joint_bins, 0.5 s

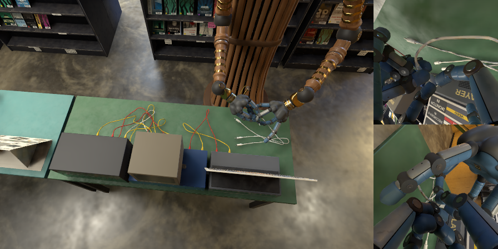R joints 8 -17 -9 95 67 -61 -31, 496 19 885, 40 83 -40, 87 -19 46, 0, tips 0 17 153, 11 0 180, 0 -24 111, -10 0 179. L joints 95 29 -129 102 54 -44 -56, 528 30 885, 32 -67 -67, -10 68 -72, 6, tips 0 12 161, 115 0 177, 0 -13 161, -115 0 177. Torso joints 586. Base. Camera 1102 -292 2061, -41 -7 -91, -10 99 -3

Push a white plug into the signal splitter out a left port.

128 128 128 128 128 128 128 0 128 128 129 124 127 124 128 128 128 130 128 126 128 128 128 128 128 128 128 0 128 128 128 128 128 128 128 128 128 128 128 128 128 128 128 128
